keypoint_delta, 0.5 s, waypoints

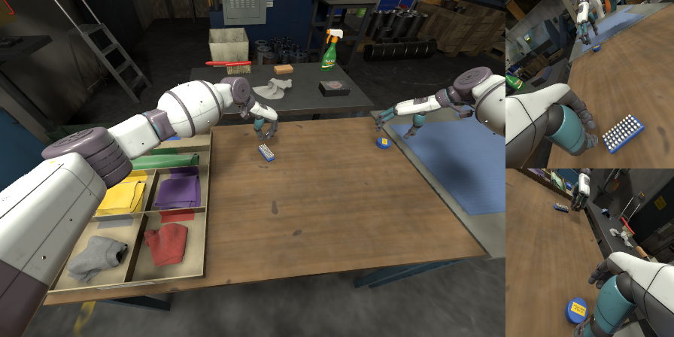R 593 517 631, 4 100 7, -87 0 49, 86, tips 21 5 153, 29 111 155, 5 111 155. L 54 550 637, 0 100 0, -93 0 -36, 8, tips 21 -44 153, 30 -72 155, 6 -73 154. Base. Head -6 50. Camera 1407, 0 77 64, 100 0 0

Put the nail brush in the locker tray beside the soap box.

R500500500504499498496499503t500500500i500500500m500500500 L505494462493499494508499504t500504500i500496500m500496500
